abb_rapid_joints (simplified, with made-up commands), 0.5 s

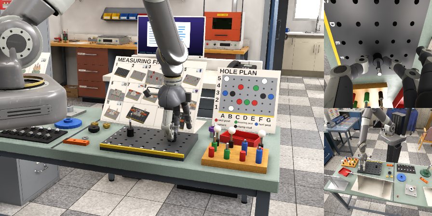R joints -1 40 12 113 -20 28 -27, 556 104 31, 5 5 -100, 75 65 7, 18, tips 0 -22 176, 30 95 176, 0 19 177, -30 97 176. Torso joints 863. Base. Camera -22 -921 440, 45 86 -26, 89 -46 1
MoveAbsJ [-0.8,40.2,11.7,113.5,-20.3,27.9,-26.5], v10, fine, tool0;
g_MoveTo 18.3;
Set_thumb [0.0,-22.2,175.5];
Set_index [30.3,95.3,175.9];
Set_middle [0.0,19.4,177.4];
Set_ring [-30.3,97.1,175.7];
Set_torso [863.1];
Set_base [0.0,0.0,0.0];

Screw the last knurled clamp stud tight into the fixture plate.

MoveAbsJ [-20.4,39.8,-8.6,113.4,0.0,27.9,25.4], v200, fine, tool0;
g_MoveTo 3.6;
Set_thumb [0.0,-1.9,167.0];
Set_index [30.3,94.5,176.2];
Set_middle [0.0,-10.7,163.4];
Set_ring [-30.3,94.1,175.8];
Set_base [0.2,0.0,0.0];
